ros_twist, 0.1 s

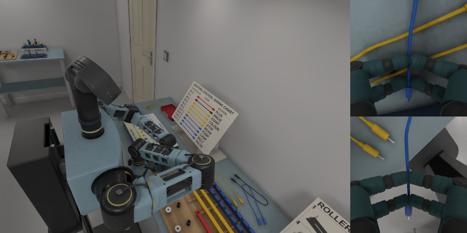R 213 39 58, 0 0 -100, -71 -71 0, 0, tips 19 -6 109, 19 5 109, -19 6 108, -19 -6 108. L 385 82 -7, 0 0 -100, -95 31 0, 0, tips 19 7 109, 19 -7 109, -19 -10 109, -19 11 109. Base. Camera 38 -508 862, 44 69 -58, 88 -48 9

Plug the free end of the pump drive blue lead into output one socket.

right_twist: {linear: {x: 0.000, y: 0.000, z: 0.000}, angular: {x: 0.00, y: 0.00, z: 0.00}}
right_gripper: {position: 0.000}
right_thumb: {thumb_x: 0.000, thumb_y: 0.000, thumb_z: 0.000}
right_index: {index_x: 0.000, index_y: 0.000, index_z: 0.000}
right_middle: {middle_x: 0.000, middle_y: 0.000, middle_z: 0.000}
right_ring: {ring_x: 0.000, ring_y: 0.000, ring_z: 0.000}
left_twist: {linear: {x: 0.000, y: 0.000, z: 0.000}, angular: {x: 0.00, y: 0.00, z: 0.00}}
left_gripper: {position: 0.000}
left_thumb: {thumb_x: 0.000, thumb_y: -0.041, thumb_z: -0.046}
left_index: {index_x: 0.000, index_y: 0.061, index_z: -0.071}
left_middle: {middle_x: 0.000, middle_y: 0.059, middle_z: -0.071}
left_ring: {ring_x: 0.000, ring_y: -0.064, ring_z: -0.067}
cmd_vel: {linear: {x: 0.000, y: 0.000}, angular: {z: 0.00}}
